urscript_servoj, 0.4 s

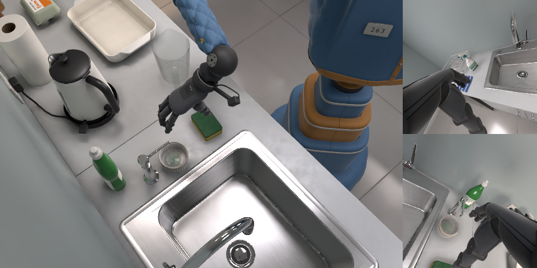R joints 103 91 -107 120 49 -90 94, 393 -545 1039, -4 -3 -100, 45 -89 0, 96, tips 17 -13 122, 29 106 123, 6 107 125, -18 107 121. L joints 121 13 -85 105 -97 95 -88, 431 -22 1260, 0 0 -100, -100 0 0, 96, tips 17 13 122, 29 -106 123, 6 -107 125, -18 -107 121. Torso joints 426. Camera 872 -413 1910, -45 -9 -89, -11 99 -4
servoj([1.7990, 1.5805, -1.8645, 2.0973, 0.8625, -1.5638, 1.6448]) # right
rq_move(0) # right
set_thumb([0.017, -0.013, 0.122]) # right
set_index([0.029, 0.106, 0.123]) # right
set_middle([0.006, 0.107, 0.125]) # right
set_ring([-0.018, 0.107, 0.121]) # right
servoj([2.1160, 0.2274, -1.4823, 1.8402, -1.7008, 1.6622, -1.5412]) # left
rq_move(0) # left
set_thumb([0.017, 0.013, 0.122]) # left
set_index([0.029, -0.106, 0.123]) # left
set_middle([0.006, -0.107, 0.125]) # left
set_ring([-0.018, -0.107, 0.121]) # left
set_torso([0.426])

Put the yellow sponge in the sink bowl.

servoj([1.7567, 1.7840, -2.0156, 2.3551, 0.6703, -1.4032, 1.6602]) # right
set_ring([-0.018, 0.106, 0.121]) # right
servoj([2.1172, 0.2264, -1.4814, 1.8361, -1.7001, 1.6627, -1.5445]) # left
set_torso([0.425])
